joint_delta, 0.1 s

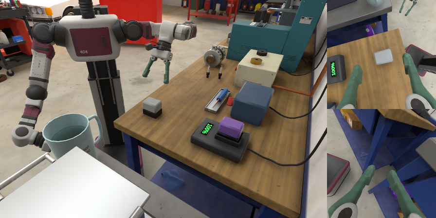R joints 25 18 43 -101 83 -121, 464 -121 791, 5 86 -51, 98 5 17, 34. L joints 12 88 119 -80 71 -12, 373 276 1061, 36 -35 -87, -70 -71 0, 100. Torso joints 755. Camera 1132 157 1453, -79 16 -59, 20 98 0

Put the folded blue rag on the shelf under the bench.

done
